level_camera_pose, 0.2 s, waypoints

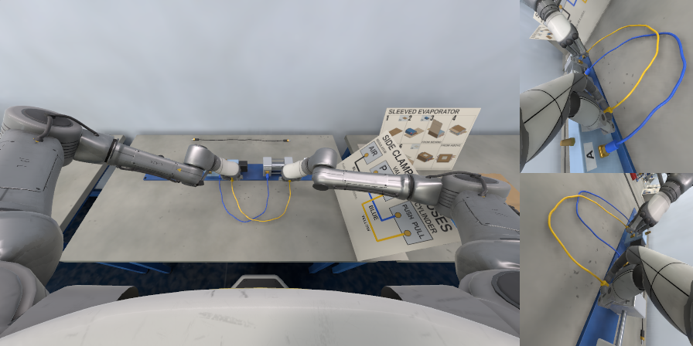R 139 665 453, 10 93 35, -99 9 4, 0, tips 18 40 123, 19 63 123, 7 49 67, -11 47 60. L -131 665 458, -10 95 29, -100 -9 -4, 0, tips 18 -41 122, 19 -64 123, 7 -49 67, -11 -47 60. Base. Head 0 53. Camera 712, 0 80 60, 100 0 0
R535666363510593535401509504000t500500500i500500500m500500500r500500500 L467666365490595529400491496000t500500500i500500500m500500500r500500500 B500500500 E500500

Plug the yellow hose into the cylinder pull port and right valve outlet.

R534666365510593534401509504000t502515493i502489495m500500499r500499500 L468666365490595529400491496000t505484492i501510496m500501501r500501500
